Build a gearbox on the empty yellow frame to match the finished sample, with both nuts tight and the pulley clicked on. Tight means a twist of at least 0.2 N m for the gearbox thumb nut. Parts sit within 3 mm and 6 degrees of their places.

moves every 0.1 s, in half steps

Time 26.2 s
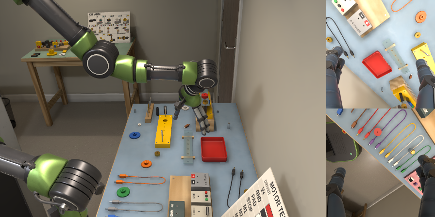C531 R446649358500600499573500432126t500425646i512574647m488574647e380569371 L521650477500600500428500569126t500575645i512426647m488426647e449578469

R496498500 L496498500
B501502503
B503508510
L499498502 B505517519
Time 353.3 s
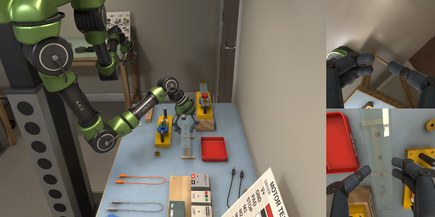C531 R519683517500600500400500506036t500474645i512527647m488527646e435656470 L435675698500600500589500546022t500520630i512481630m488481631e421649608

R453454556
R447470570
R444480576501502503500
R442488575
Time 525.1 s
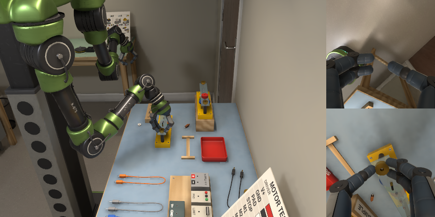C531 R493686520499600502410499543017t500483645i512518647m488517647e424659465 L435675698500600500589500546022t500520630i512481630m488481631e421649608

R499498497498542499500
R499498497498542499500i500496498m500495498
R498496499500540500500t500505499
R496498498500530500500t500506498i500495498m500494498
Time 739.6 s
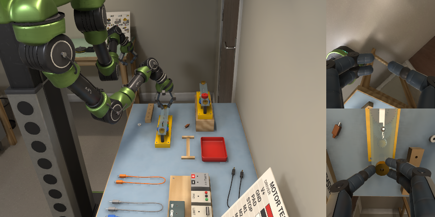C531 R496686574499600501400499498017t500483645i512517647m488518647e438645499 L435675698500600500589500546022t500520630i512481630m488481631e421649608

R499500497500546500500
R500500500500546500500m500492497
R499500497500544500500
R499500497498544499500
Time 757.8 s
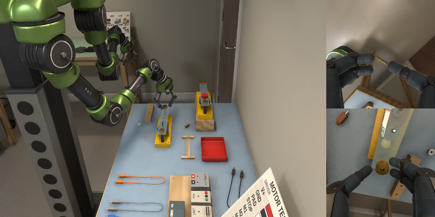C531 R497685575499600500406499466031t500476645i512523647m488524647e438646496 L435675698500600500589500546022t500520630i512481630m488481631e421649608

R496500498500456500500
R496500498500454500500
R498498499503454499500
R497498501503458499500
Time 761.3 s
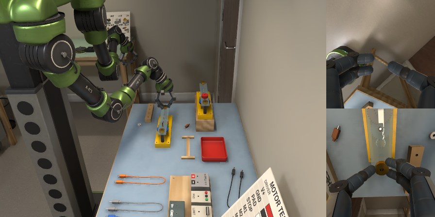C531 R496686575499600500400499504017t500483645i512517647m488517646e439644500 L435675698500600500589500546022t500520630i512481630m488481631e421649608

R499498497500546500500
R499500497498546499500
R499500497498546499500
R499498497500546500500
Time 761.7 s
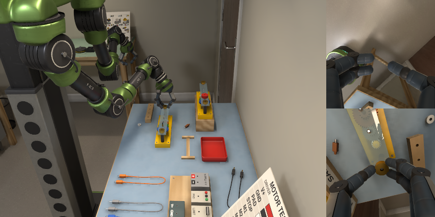C531 R496686574499600500405499532017t500483645i512517647m488517646e440641504 L435675698500600500589500546022t500520630i512481630m488481631e421649608

R499498497500546500500
R499498497500544500500
R499500497499544497500
R499500497499546497500
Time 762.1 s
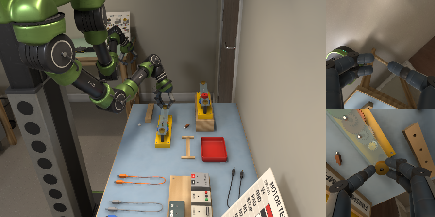C531 R496686574500600501417499556017t500483645i512517647m488517646e442638508 L435675698500600500589500546022t500520630i512481630m488481631e421649608

R499500497500546500500
R499498497500546500500
R499500497500542500500
R499500497500530500500
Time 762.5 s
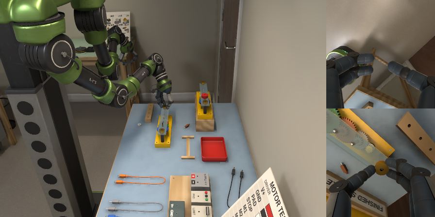C531 R496686574500600500436500576017t500483645i512517647m488517646e444634511 L435675698500600500589500546022t500520630i512481630m488481631e421649608

Ri500492497m500494498
hold
hold
hold
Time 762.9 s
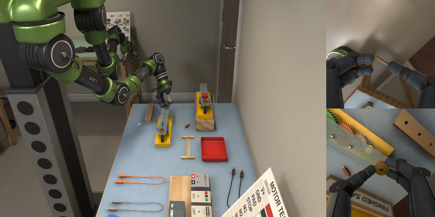C531 R496686574500600501441500581017t500483645i512516647m488517646e445633512 L435675698500600500589500546022t500520630i512481630m488481631e421649608

R501498498500484500500t500504499i500496499m500497499
R501498498500470500500t500499500i500499500m500499500
R501498498500458500500t500498500i500501500m500501500
R501500498500454500500t500497500i500502500m500503500
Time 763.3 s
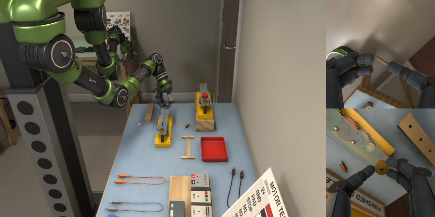C531 R496686574500600500428500569020t500481645i512519647m488518647e444635511 L435675698500600500589500546022t500520630i512481630m488481631e421649608

R499500497500454500500t500496500i500503500m500504500
R499500497500454500500t500496500i500505499m500505500
R497498497500454500500m500504500
R498498499501454498500t500498501
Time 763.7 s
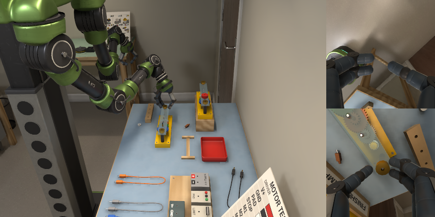C531 R497686574499600500412499547029t500477645i512524646m488523647e442638507 L435675698500600500589500546022t500520630i512481630m488481631e421649608

R498498499501454498500i500501500
R498498499501454498500
R498498499500454500500t500499500
R498498499502454501500
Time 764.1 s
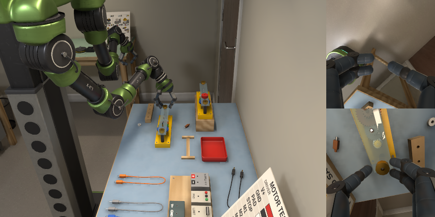C531 R497686574500600500402500521031t500476646i512524647m488523647e440642503 L435675698500600500589500546022t500520630i512481630m488481631e421649608

R498498499502456501500
R498496499500456500500
R498496499501454498500
R498498499500454500500
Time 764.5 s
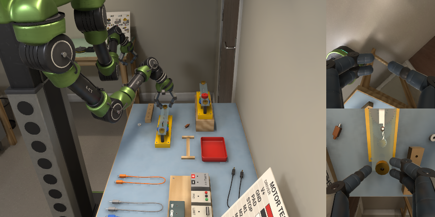C531 R497685575499600500400499493031t500475646i512524647m488523647e438644499 L435675698500600500589500546022t500520630i512481630m488481631e421649608

R498498499502454501500
R499498497502456501500
R499498497503456499500
R498498499501454498500
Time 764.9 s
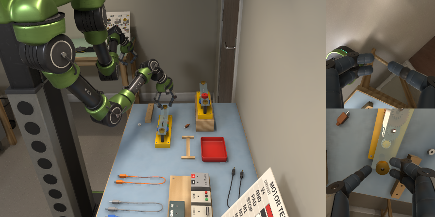C531 R497685575499600500406499467031t500475646i512524647m488523647e438647496 L435675698500600500589500546022t500520630i512481630m488481631e421649608

R496498498500454500500
R496498498500454500500
R498498499500456500500
R498498499502458501500
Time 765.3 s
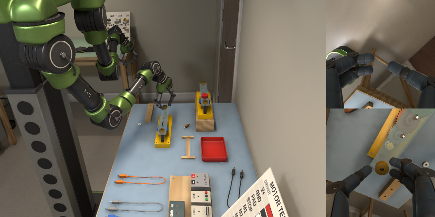C531 R496685575499600499418499442031t500475646i512524647m488523647e438648493 L435675698500600500589500546022t500520630i512481630m488481631e421649608

R498498499502470501500
hold
hold
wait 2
Rt500505500i500495500m500495500
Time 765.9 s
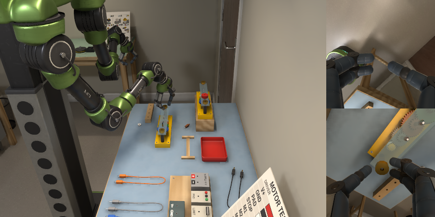C531 R496685575499600500425499434031t500475646i512524647m488523647e438648492 L435675698500600500589500546022t500520630i512481630m488481631e421649608

hold
Rt500505500i500495500m500495500
Rt500505500i500495500m500495500
Rt500505500i500495500m500499500
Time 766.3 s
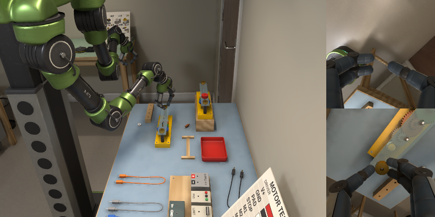C531 R496685575499600500425499434020t500482646i512518647m488519647e438648492 L435675698500600500589500546022t500520630i512481630m488481631e421649608

Rt500505500i500495500
Rt500502499i500498499m500497499
Rt500505497i500496498m500494498
Rt500505497m500493498
Rt500506498i500495498m500493498
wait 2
R499498497500514500500t500506498i500495499
R499498497500530500500
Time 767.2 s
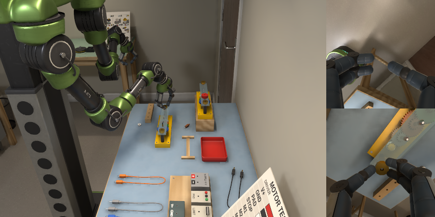C531 R496685575499600500423499436017t500483645i512517646m488518647e438648492 L435675698500600500589500546022t500520630i512481630m488481631e421649608

R499498497501542498500t500507498
R499498497501546498500m500493498
R499498497498546499500i500495498
R499498497498546499500
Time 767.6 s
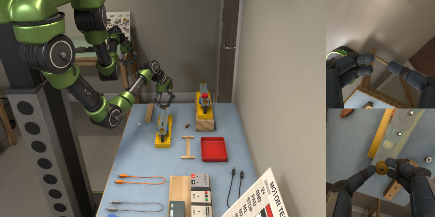C531 R496685575499600500409499458017t500483645i512517647m488518647e438648494 L435675698500600500589500546022t500520630i512481630m488481631e421649608

R499498497500546500500
R499498497501546498500
R499498497500546500500t500507497i500494498
R498498499498544499500m500492497
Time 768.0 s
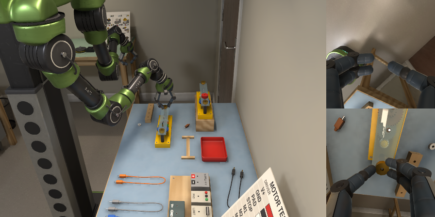C531 R496685574499600501401499484017t500483645i512517646m488518647e438646497 L435675698500600500589500546022t500520630i512481630m488481631e421649608

R498498499498544499500t500508497m500491497
R499498497500544500500
R499498497500536500500
R499498497500526500500
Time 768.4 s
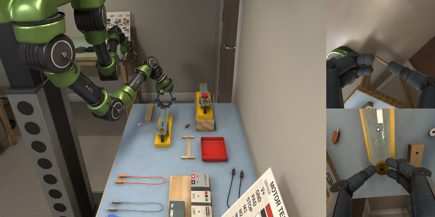C531 R496685574499600500400499509017t500483645i512517646m488518647e439643501 L435675698500600500589500546022t500520630i512481630m488481631e421649608

R499498497500518500500
R499498497500516500500
R499498497501516498500
R499498497499516497500
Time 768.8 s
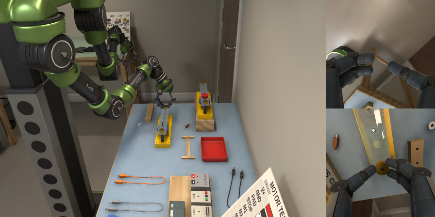C531 R496685574499600501402499520017t500483645i512517646m488518647e439643502 L435675698500600500589500546022t500520630i512481630m488481631e421649608

R499498497498516499500
R499498497500516500500
R499498497500500500500
hold
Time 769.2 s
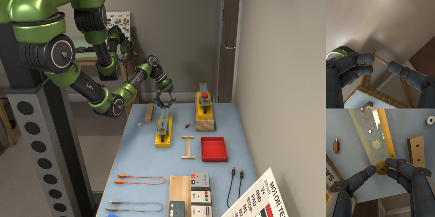C531 R496685574500600500404500527017t500483645i512517646m488518647e440642503 L435675698500600500589500546022t500520630i512481630m488481631e421649608

hold
hold
hold
R498498499500484500500t500507498m500492498
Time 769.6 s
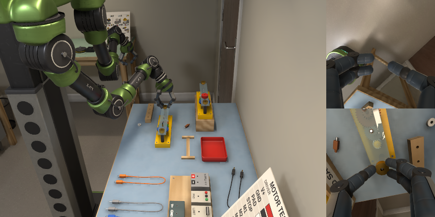C531 R496685574500600500403500524017t500483645i512517646m488518647e439642503 L435675698500600500589500546022t500520630i512481630m488481631e421649608

R498500499500468500500t500503499i500497499m500496499
R498500499500458500500t500499500i500501500m500501500
R500500500502456501500t500498500i500502500m500502500
R500500500503454499500t500497500i500503500m500504500
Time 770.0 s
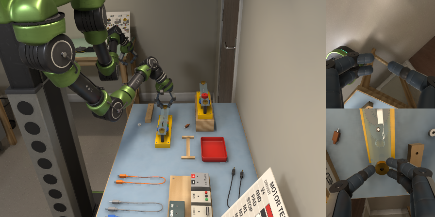C531 R496685574499600500400499503020t500482645i512519647m488519647e439644500 L435675698500600500589500546022t500520630i512481630m488481631e421649608

R498500499503454499500t500496500i500503500m500504500
R498500499501454498500t500495500i500504500m500505500
R498500499500456500500m500503500
R498498499500470500500m500501500
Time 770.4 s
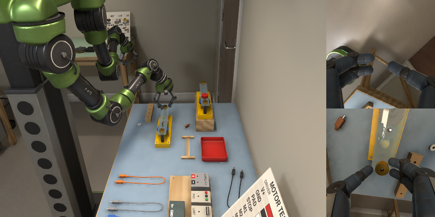C531 R497686575500600500403500476029t500477645i512523647m488524647e438646496 L435675698500600500589500546022t500520630i512481630m488481631e421649608

hold
Rt500499500
hold
hold
Rt500504500i500495500m500495500
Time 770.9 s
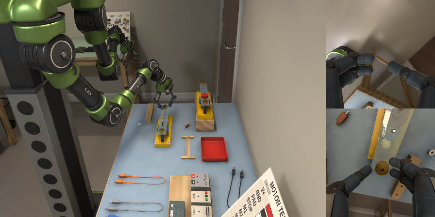C531 R496686575500600500405500469031t500475645i512523647m488523647e438647495 L435675698500600500589500546022t500520630i512481630m488481631e421649608

hold
Rt500504500i500495500m500495500
Rt500504500i500495500m500494500
Rt500504500i500495500m500494500
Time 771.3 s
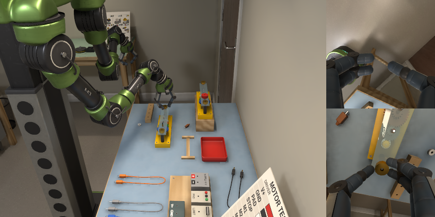C531 R496686575499600500405499470020t500481645i512518647m488518647e438647495 L435675698500600500589500546022t500520630i512481630m488481631e421649608

Rt500504500i500499500m500499499
Rt500501500i500499499m500498499
Rt500510496i500491497m500490496
Rt500521490i500482493m500481493
Rt500527485i500476490m500475489
Rt500526486
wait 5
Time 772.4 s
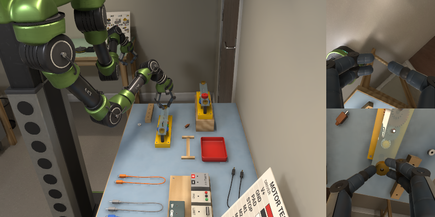C531 R496686575499600500405499469015t500484644i512516646m488516646e438647495 L435675698500600500589500546022t500520630i512481630m488481631e421649608

hold
R496496498500504500500
R498496499500508500500
R498496499501512498500
R498496499501514498500
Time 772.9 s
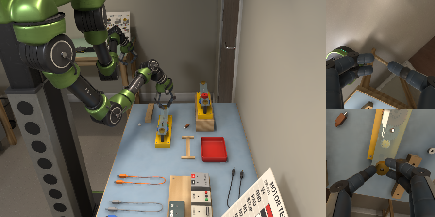C531 R496686575499600500404499473015t500484644i512516646m488516647e438646496 L435675698500600500589500546022t500520630i512481630m488481631e421649608

R498496499501516498500
R498496499500516500500
R499496497500516500500
R499498497500514500500
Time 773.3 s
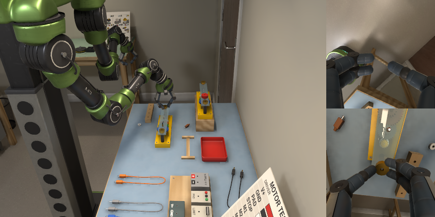C531 R496686575499600500402499482015t500484644i512516646m488516647e438646497 L435675698500600500589500546022t500520630i512481630m488481631e421649608

R499498497501514498500
R499498497501514498500
R499496497501516498500
R498496499500516500500
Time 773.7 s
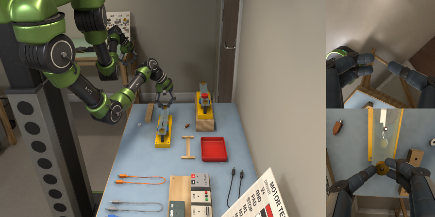C531 R496686575500600500401500490015t500484644i512516646m488517647e438645498 L435675698500600500589500546022t500520630i512481630m488481631e421649608

R498496499500516500500
R499496497500514500500
R499496497501516498500
R499496497501514498500
